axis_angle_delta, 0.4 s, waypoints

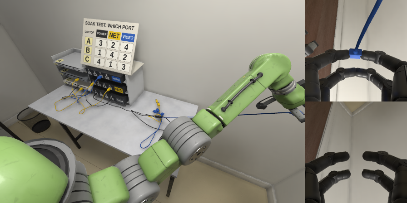R 510 -411 1102, 50 -35 -79, 57 82 0, 20, tips 18 -18 131, 18 18 130, -18 18 131, -18 -18 131. L 625 -301 1172, 27 -74 -61, 94 35 0, 15, tips 18 14 130, 18 -17 130, -18 -5 132, -18 5 131. Base. Head 25 41. Camera 110 33 1504, 68 32 -66, 42 -91 0

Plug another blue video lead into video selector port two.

right position: 0.0 0.0 0.0; gripper: 2.1; index: 0.0 0.0 0.0; middle: 0.0 0.0 0.0; ring: 0.0 -0.1 0.0
left position: 0.0 -0.1 4.8; rotation: 0.91 0.39 0.16 0.1; gripper: 0.0; thumb: 0.0 -1.3 -0.8; index: 0.4 2.0 -1.2; middle: 0.0 2.2 -1.7; ring: 0.0 -2.1 -1.6
base: 0.0 0.0 0.0
head: -0.1 0.0
